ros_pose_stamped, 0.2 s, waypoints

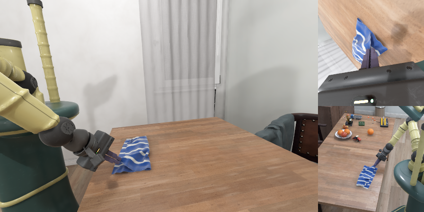R 445 136 53, 3 69 -73, -4 -73 -69, 2. Camera 847 -145 339, -57 80 -21, 82 57 -5
pose: {position: {x: 0.4450, y: 0.1357, z: 0.0532}, orientation: {x: -0.929, y: 0.023, z: -0.009, w: 0.369}}
gripper: {position: 0.0019}

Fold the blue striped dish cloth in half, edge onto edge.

pose: {position: {x: 0.4415, y: 0.1296, z: 0.0435}, orientation: {x: -0.925, y: 0.037, z: -0.013, w: 0.377}}
